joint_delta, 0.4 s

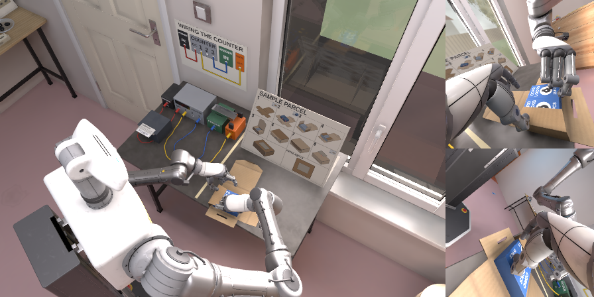R joints 39 33 -62 94 106 -60 -104, 446 13 43, 2 48 -88, -76 58 30, 24, tips 15 23 122, 17 78 123, 7 47 80, -11 43 71. L joints -3 23 -33 117 25 -41 6, 493 82 66, 18 -38 -91, -79 49 -36, 46, tips 12 -9 130, 16 -94 134, 6 -47 80, -11 -44 71. Torso joints 808. Base. Camera 51 -558 1463, 33 47 -82, 79 -62 -4

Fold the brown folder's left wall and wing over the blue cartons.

R503511508509510497526509t498492503i500501500m500500500r500500500 L498498498487503515494509t499509500i500501500m500500500r500500500 T499 B500500500
